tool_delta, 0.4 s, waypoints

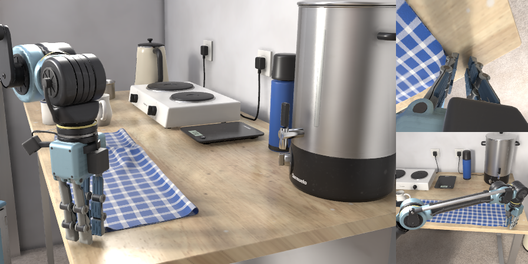R -192 367 729, 1 100 1, -41 1 -91, 22. Camera 1273, 0 26 96, 100 0 0

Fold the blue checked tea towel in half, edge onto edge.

R500507501500500500500
